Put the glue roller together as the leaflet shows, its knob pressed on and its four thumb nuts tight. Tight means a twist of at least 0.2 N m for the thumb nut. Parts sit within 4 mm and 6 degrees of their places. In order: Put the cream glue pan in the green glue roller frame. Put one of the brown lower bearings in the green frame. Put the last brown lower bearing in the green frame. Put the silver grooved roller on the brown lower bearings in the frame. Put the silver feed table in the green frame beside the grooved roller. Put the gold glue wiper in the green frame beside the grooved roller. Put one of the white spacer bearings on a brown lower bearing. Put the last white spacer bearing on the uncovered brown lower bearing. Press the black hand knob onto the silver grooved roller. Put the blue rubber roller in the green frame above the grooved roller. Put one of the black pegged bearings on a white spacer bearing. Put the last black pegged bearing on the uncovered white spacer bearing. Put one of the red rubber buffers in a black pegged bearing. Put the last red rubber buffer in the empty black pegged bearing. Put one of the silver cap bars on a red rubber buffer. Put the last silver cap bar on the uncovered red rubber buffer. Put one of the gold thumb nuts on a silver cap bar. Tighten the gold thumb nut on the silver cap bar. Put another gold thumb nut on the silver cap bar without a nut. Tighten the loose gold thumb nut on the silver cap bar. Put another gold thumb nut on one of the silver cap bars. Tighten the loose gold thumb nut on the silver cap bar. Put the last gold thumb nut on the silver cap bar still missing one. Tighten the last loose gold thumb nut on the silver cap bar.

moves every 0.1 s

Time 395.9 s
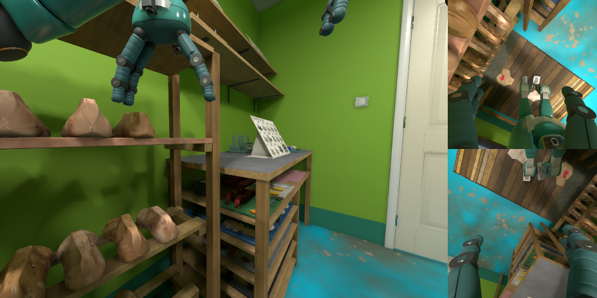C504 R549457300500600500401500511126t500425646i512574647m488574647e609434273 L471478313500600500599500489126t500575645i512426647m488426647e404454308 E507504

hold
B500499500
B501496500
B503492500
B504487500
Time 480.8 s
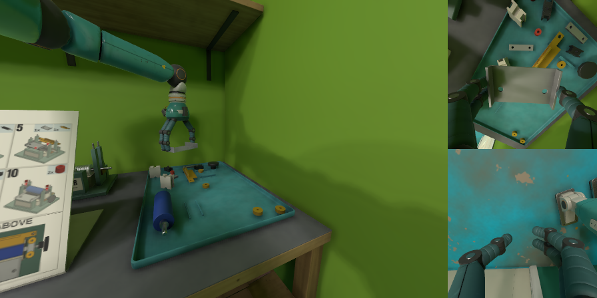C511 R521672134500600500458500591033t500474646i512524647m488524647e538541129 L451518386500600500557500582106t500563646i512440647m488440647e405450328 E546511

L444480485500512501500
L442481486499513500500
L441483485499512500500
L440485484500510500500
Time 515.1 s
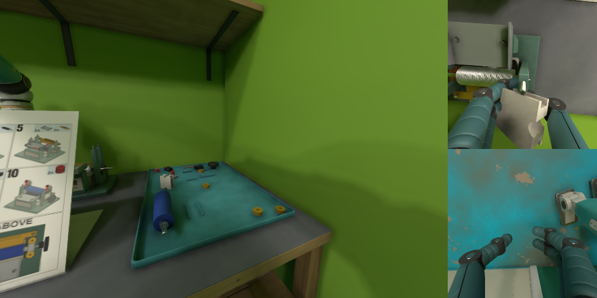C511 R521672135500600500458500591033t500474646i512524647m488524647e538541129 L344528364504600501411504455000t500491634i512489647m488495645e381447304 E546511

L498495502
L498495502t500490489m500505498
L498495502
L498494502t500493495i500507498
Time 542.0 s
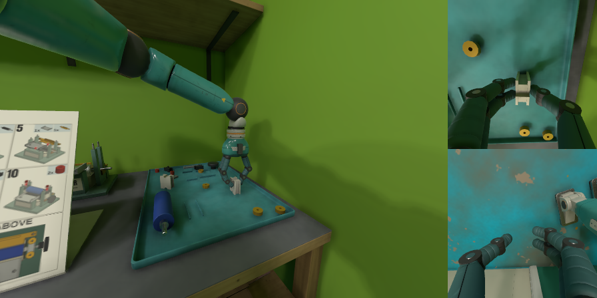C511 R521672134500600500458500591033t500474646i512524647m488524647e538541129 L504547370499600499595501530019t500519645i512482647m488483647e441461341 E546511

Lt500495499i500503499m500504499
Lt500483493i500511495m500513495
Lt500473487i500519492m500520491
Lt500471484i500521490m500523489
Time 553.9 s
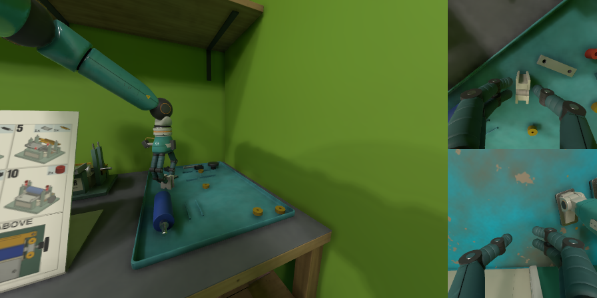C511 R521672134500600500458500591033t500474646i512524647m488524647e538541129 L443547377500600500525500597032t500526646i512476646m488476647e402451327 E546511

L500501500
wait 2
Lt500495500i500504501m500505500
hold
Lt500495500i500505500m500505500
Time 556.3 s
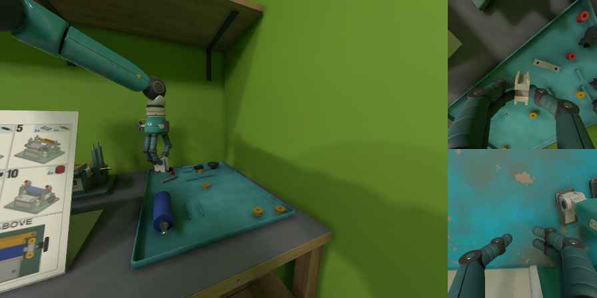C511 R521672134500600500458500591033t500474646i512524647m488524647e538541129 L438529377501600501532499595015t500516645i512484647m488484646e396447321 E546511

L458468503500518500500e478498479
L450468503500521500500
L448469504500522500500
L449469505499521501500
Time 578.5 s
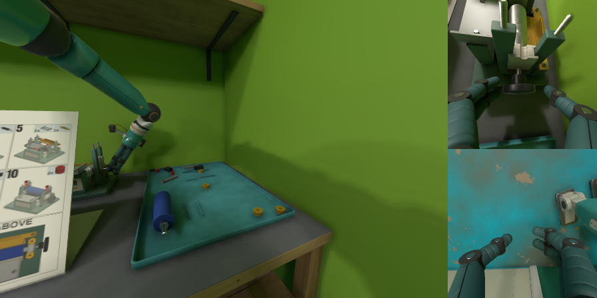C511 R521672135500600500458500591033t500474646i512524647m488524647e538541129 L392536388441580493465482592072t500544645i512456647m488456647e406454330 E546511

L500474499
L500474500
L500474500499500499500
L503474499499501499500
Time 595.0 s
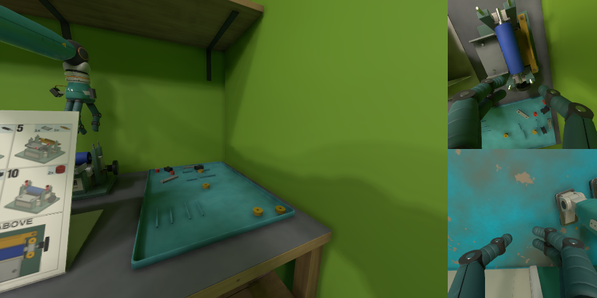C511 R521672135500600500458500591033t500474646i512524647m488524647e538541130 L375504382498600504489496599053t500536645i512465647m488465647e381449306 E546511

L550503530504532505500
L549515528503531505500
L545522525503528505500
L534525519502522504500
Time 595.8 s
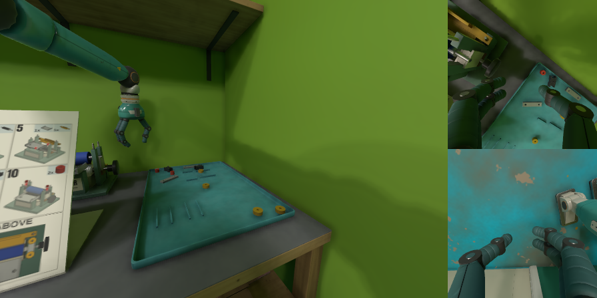C511 R521672135500600500458500591033t500474646i512524647m488524647e538541129 L406518399493599513554493584053t500536645i512465647m488465647e394448319 E546511

L500503500
hold
hold
B501499499
B510496495
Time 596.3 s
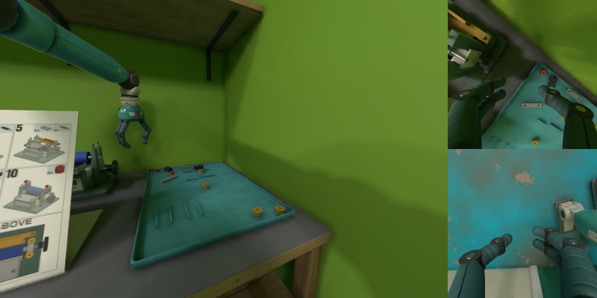C511 R522672135500600500458500591033t500474646i512524647m488524647e539541130 L406519399493599514554492584053t500536645i512465647m488465647e394448319 E546511

B525491489
B537487484
B539486483
B531488486
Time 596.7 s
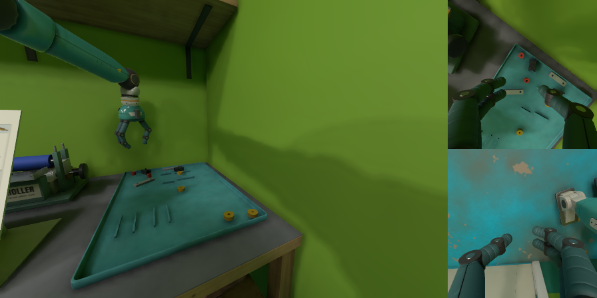C511 R521672134500600500458500591033t500474646i512524647m488524647e536540128 L406519399493599513554493584053t500536645i512465647m488465647e391447317 E546511

B516494493
hold
hold
hold
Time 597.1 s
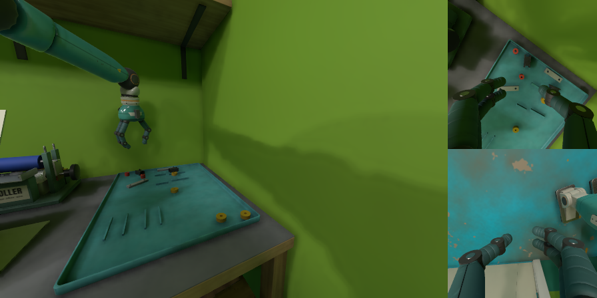C511 R522672135500600500458500591033t500474646i512524647m488524647e539541130 L406519399493599514553492584053t500536645i512465647m488465647e395448320 E546511

hold
hold
hold
hold
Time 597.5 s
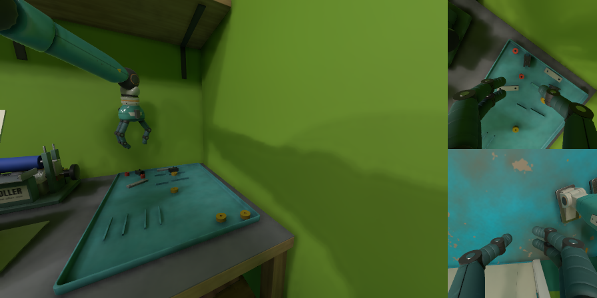C511 R521672135500600500458500591033t500474646i512524647m488524647e538541129 L406519399493599514554492584053t500536645i512465647m488465647e394448319 E546511

L496502508t500493500i500507500m500507500
L492506516501501501500t500497500i500502500m500502500
L490520518501501502500t500487497i500510498m500510498
L489534516502501503500t500495500i500506500m500505500
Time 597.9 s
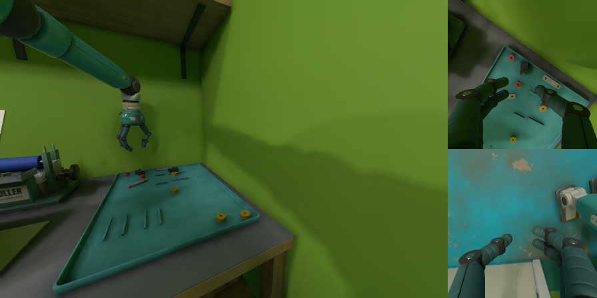C511 R521672134500600500458500591033t500474646i512524647m488524647e538541129 L402525405491599514554493584038t500527644i512472646m488472646e399449324 E546511

L490539514502502503500t500496500i500505500m500504500
L492537512502502502500t500499500
L495528509t500487496i500510497m500510497
L497518506501500501500t500499500i500502500m500502500
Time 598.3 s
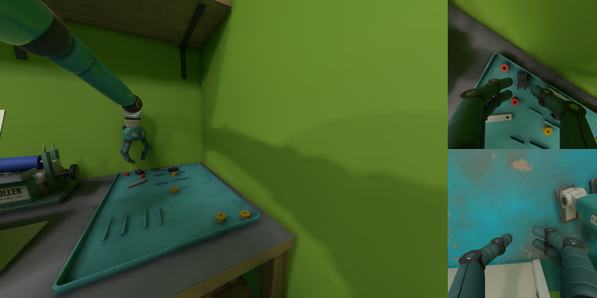C511 R521672134500600500458500591033t500474646i512524647m488524647e538541129 L399539410489598517556492582024t500520643i512479645m488478645e406454330 E546511

L499508503501500501500t500496500i500504500m500504500
Lt500506503i500497502m500497502
Lm500498501
Lt500504501i500497500
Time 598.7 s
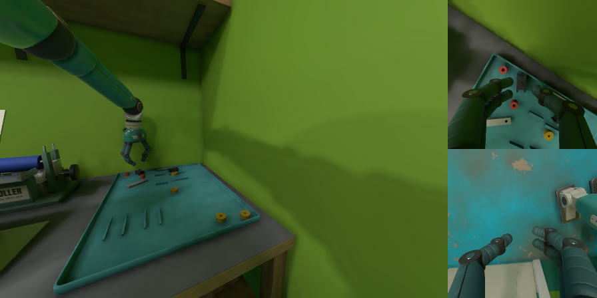C511 R521672135500600500458500591033t500474646i512524647m488524647e538541129 L399540410488598517556492582029t500523645i512477647m488477647e407455331 E546511

L501502500
L501508501
L501516501
L502521501
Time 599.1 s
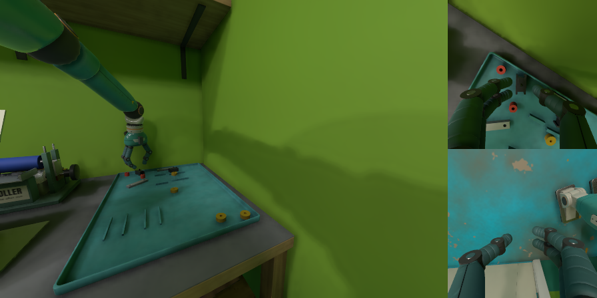C511 R521672134500600500458500591033t500474646i512524647m488524647e538541129 L399544411489598517556492582032t500525646i512476646m488476647e409457332 E546511

L502522500
L501518500
L500511501
L501506500
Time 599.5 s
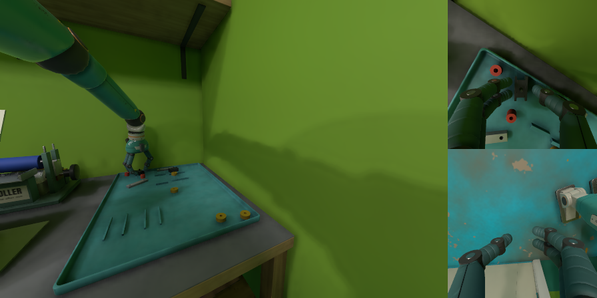C511 R521672135500600500458500591033t500474646i512524647m488524647e538541129 L400552411488598517556492582032t500525646i512476646m488476647e411461334 E546511

L500502500
hold
L500500500
Lt500496500i500504500m500504500
Lt500495500m500505500
Lt500495500i500504500m500505500
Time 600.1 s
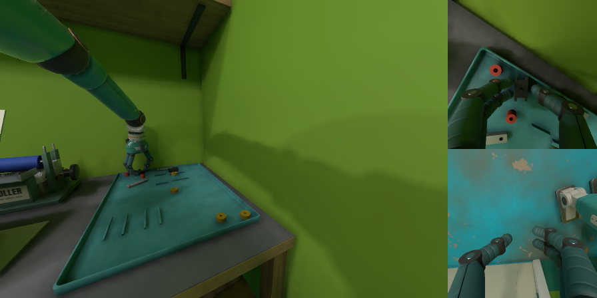C511 R521672135500600500458500591033t500474646i512524647m488524647e538541129 L400552411488598517556492582027t500522646i512478646m488479647e411462334 E546511

Lt500495500i500504500m500505500
Lt500495500i500504500m500505500
Lt500495500i500504500m500505500
Lt500499500i500501500m500501500
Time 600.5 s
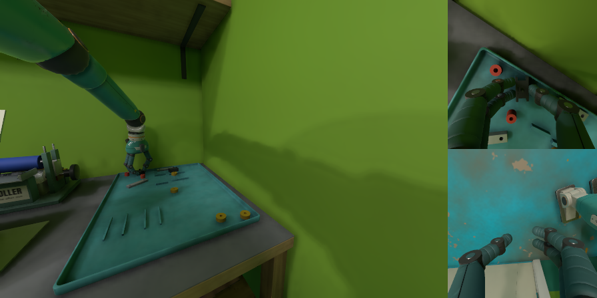C511 R521672135500600500458500591033t500474646i512524647m488524647e538541129 L400552411488598517556492582019t500518646i512481647m488483647e411462334 E546511

Lt500488495i500508497m500509496
Lt500477488i500517493m500518492
Lt500471483i500523490m500523489
L500498500t500472484
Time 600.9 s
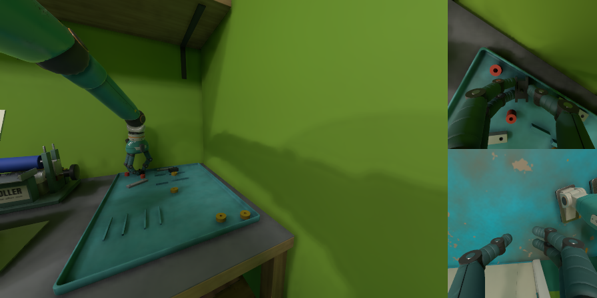C511 R521672134500600500458500591033t500474646i512524647m488524647e538541129 L400552411488598517556492582015t500515644i512482646m488483646e411462334 E546511

L500491500t500473485i500523490m500524489
L500482500t500474486
L499474499500501500500
L497469496
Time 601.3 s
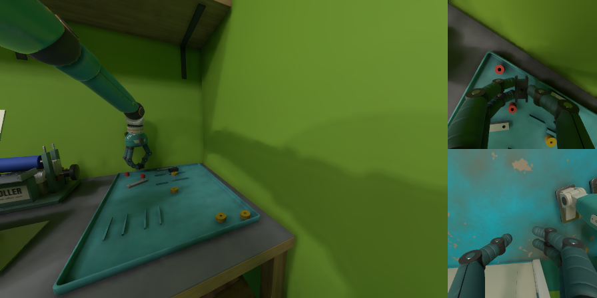C511 R521672135500600500458500591033t500474646i512524647m488524647e538541129 L400543410489598517557492582015t500515644i512482646m488483646e409458332 E546511

L491467491500502500500
L484467486500504500500
L475467478499507500500
L468467470499511500500
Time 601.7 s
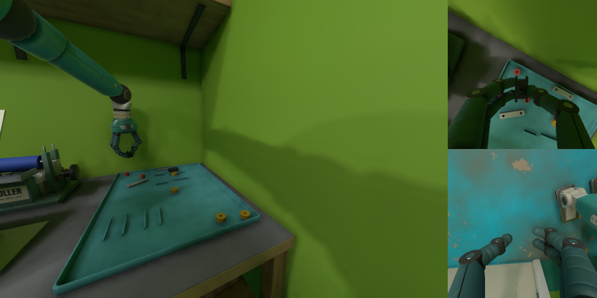C511 R521672134500600500458500591033t500474646i512524647m488524647e538541129 L391529403490598518564492577015t500515644i512482646m488483646e397450323 E546511

L465468466499513499500e459492459
L465469466500512499500
L465470465500511500500
L463468465499511500500
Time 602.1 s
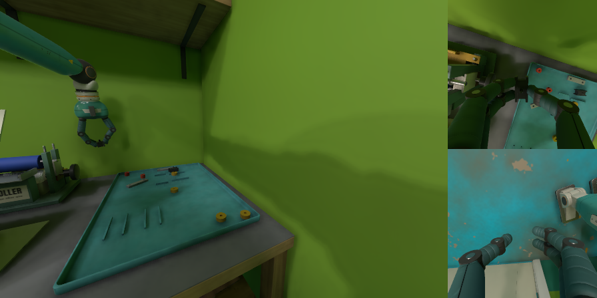C511 R521672135500600500458500591033t500474646i512524647m488524647e539541129 L376514387493598520577492564015t500515644i512482646m488483646e381447304 E546511

L462471464499512500500e478500462
L461476465500512500500e481502463
L464483467500510500500e485502468
L469490471500508500500
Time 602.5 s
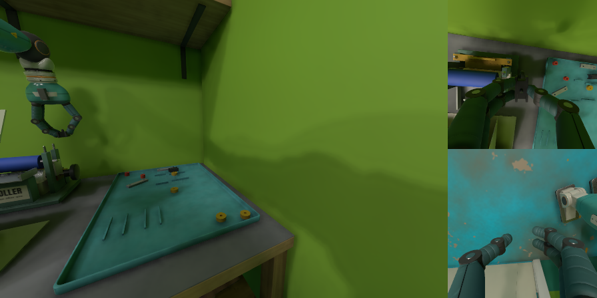C511 R522672135500600500458500591033t500474646i512524647m488524647e539541129 L360505372497598521586492551015t500515644i512482646m488483646e373447288 E546511

L479500480500505500500
L488507488499503500500
L495507495
hold
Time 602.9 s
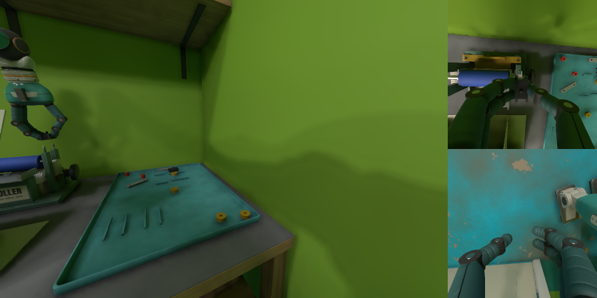C511 R521672134500600500458500591033t500474646i512524647m488524647e538541129 L355507368498598520588492547015t500515644i512482646m488483646e371448282 E546511

hold
hold
L499504500499501503500
L498508500498502506500
L498511501498502506500
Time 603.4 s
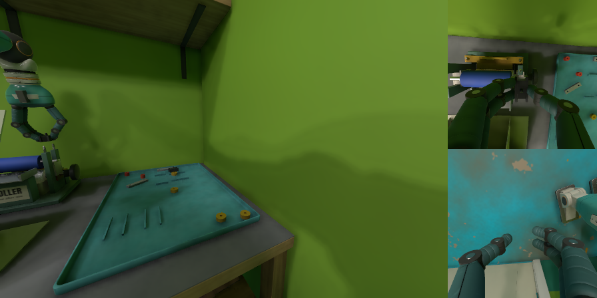C511 R521672135500600500458500591033t500474646i512524647m488524647e539541129 L355509368494598519589497546015t500515644i512482646m488483646e371447283 E546511

L498512501498502504500
L499512500499501502500
L499510500
L500506500
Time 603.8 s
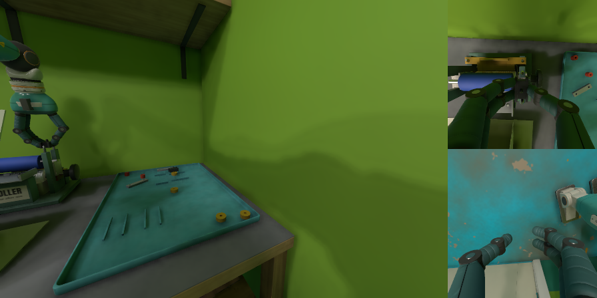C511 R521672135500600500458500591033t500474646i512524647m488524647e539541129 L354514368490598517590501544015t500515644i512482646m488483646e371447284 E546511

hold
Lt500475487i500524489m500525488
L500500500
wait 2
L499500500
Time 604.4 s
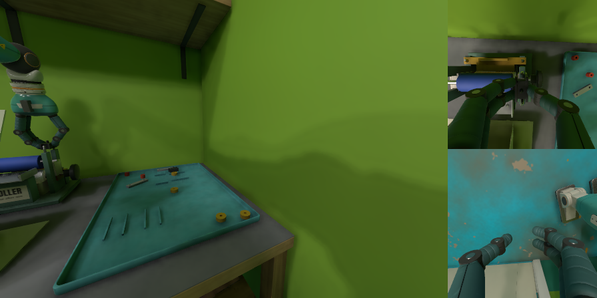C511 R521672135500600500458500591033t500474646i512524647m488524647e539541129 L354514368490598517590501544015t500515644i512482646m488483646e371447284 E546511

hold
hold
hold
L501502500
L502503500
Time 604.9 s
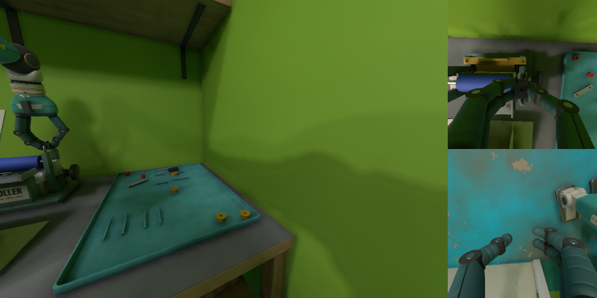C511 R521672135500600500458500591033t500474646i512524647m488524647e539541129 L354515368490598517590501544015t500515644i512482646m488483646e371447285 E546511

hold
hold
hold
L500503499500500501500
L501505499
